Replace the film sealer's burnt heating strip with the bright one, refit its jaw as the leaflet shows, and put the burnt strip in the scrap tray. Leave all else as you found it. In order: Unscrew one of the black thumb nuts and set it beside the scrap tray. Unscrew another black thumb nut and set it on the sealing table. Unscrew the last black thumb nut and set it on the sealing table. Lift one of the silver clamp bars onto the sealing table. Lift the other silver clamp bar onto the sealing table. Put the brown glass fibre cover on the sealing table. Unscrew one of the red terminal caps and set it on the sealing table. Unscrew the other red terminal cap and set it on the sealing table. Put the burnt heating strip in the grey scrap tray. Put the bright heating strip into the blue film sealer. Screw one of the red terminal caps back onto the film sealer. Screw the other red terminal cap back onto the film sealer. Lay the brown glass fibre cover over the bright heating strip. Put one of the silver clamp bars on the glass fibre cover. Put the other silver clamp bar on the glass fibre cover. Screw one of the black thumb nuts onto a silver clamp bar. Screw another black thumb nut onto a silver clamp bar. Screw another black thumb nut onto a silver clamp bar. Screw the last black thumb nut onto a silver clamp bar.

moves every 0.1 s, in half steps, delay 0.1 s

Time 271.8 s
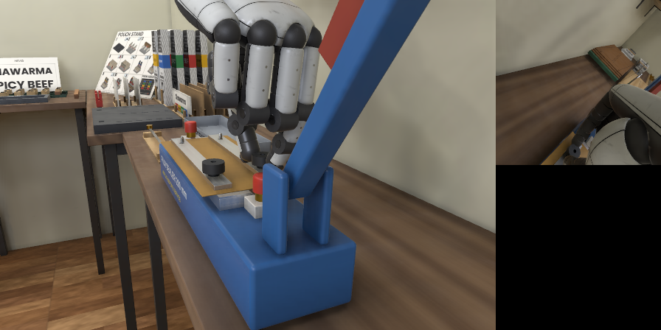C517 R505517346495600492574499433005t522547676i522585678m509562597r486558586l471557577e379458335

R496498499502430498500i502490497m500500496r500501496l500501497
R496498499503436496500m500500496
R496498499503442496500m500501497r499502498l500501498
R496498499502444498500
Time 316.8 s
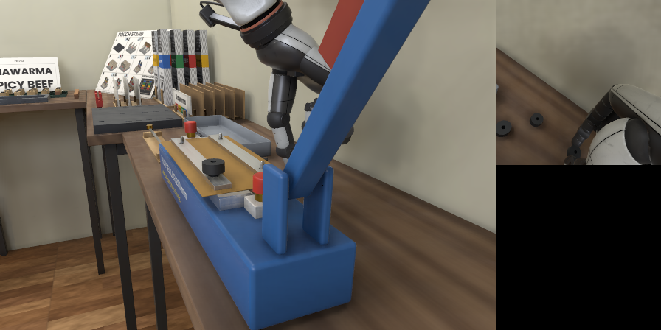C517 R522533384504600493592499540006t521547676i522585678m509564589r486561580l469559573e397462339

R510512514
hold
hold
R498498498
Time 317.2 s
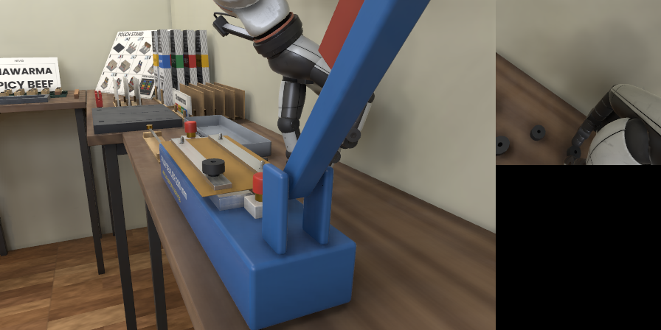C517 R525536388504600493592499539006t521547676i522585678m509564589r486561580l469559573e400463341

hold
hold
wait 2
R498500500
hold
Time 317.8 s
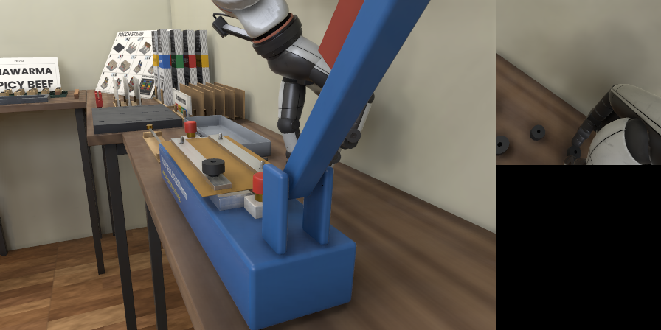C517 R525536388504600494592498539006t521547676i522585678m509564589r486561580l469559573e400463341

R498500498
R498500498
hold
R498500500
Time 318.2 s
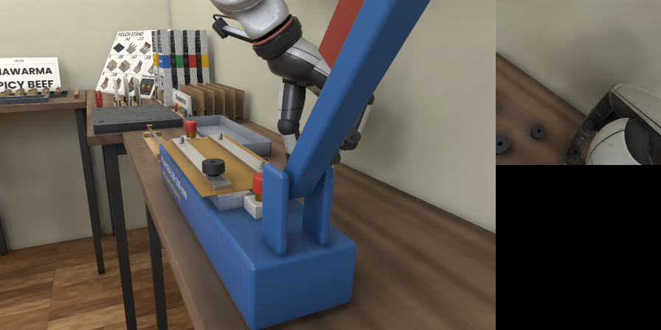C517 R525536388504600494592498539006t521547676i522585678m509564589r486561580l469559573e400463341

R498502500
R498502500
R498502500
hold
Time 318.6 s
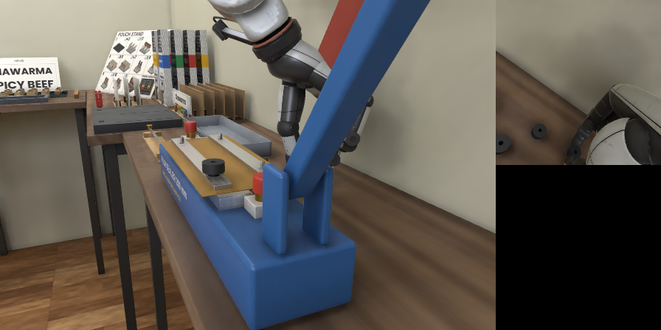C517 R525537388504600494592498539006t521547676i522585678m509564589r486561580l469559573e400463341

R498500498
R498502498
hold
R498498500
hold
hold
R498498498
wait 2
Rt499507498i501493498
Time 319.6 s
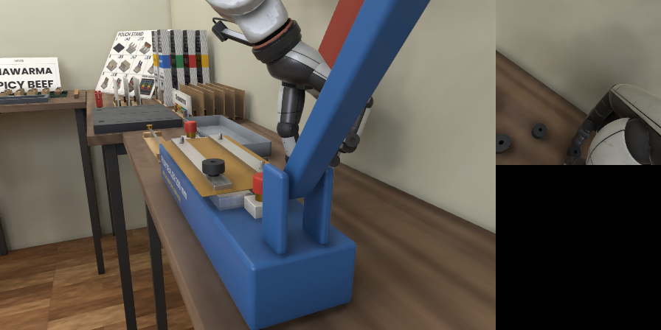C517 R525537388504600494592498539006t521547676i522585678m509564589r486561580l469559573e400463341

Rt500502500i501498500
Rt500499500i500501500
Rt501499500i500501500
Rt500499500i499502500
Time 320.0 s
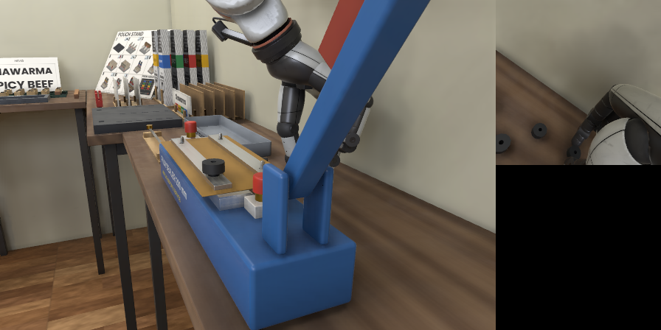C517 R525537388504600494592498539009t521545676i522586678m509564589r486561580l469559573e400463341

Rt500498500i499503500
Rt500495500i499507500m500499502r500499502l500499502
Rt500495500i499508500m500500503r500500505l500500504
Ri499507500m500498510r500498505l500499505
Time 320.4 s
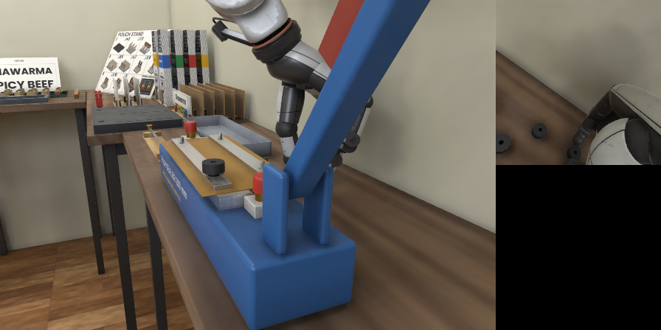C517 R525537388504600494592498539015t521541676i522591678m509563590r486560581l469559574e400463341

Ri499505500m500499506r500496506l501497507
Rm499499509r500497506l501497506
Rm499500507r500498505l501498504
Ri500499500m500500507r500500503l501500503
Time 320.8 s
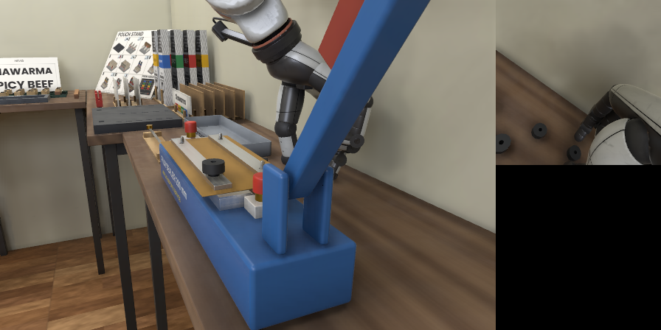C517 R525537388504600494592498539019t521539676i521597678m509561598r486557588l469556581e400463341

Ri500498500r500500503
Ri500497500m500501502
R500496500i500496500r500501502
R500488500
R496476497i500498500
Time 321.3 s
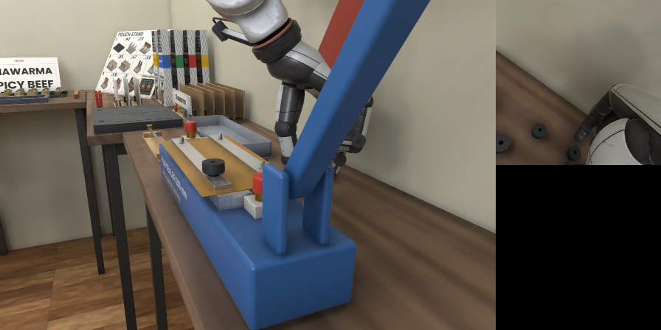C517 R525537388504600494592498539018t521539676i521596678m509562605r486557593l470556584e400463341

R486468485
R475466469
R462472450
R450480438
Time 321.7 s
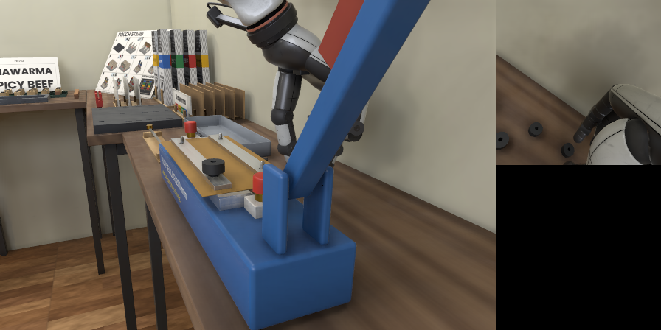C517 R523531385505600494592498539018t521539676i521594678m509562605r486557594l470556584e397462339

R449472436
R456456443
R466442451
R475438459500504502500
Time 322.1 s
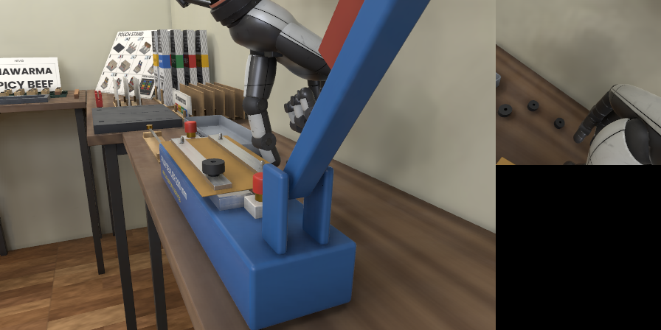C517 R513525372506600494592497539018t521539676i521594678m509562605r486557594l470556584e384459335

R483450470500518502500
R487470481498530502500
R490482486498534502500
R491482484498536502500
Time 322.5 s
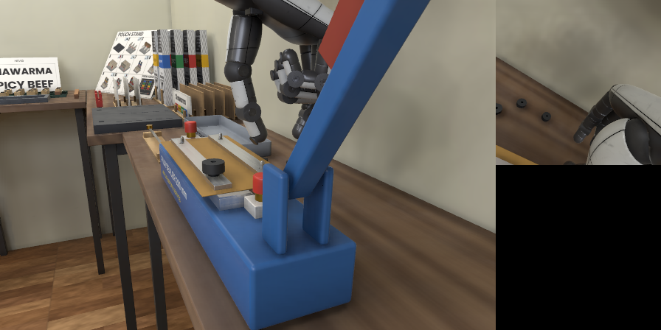C517 R509515365505600494596497527018t521539676i521594678m509562605r486557594l470556584e378458333

R487486481500536502500
R485488483498536502500
R483492481498536502500
R485496481498534500500
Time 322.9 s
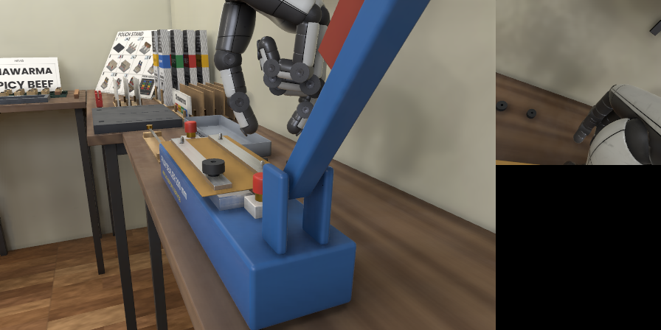C517 R507512362502600493600498500018t521539676i521594678m509562605r486557594l470556584e374458333

R486498479498534500500
R485498481498536500500
R487498481498536502500
R487498481498536502500
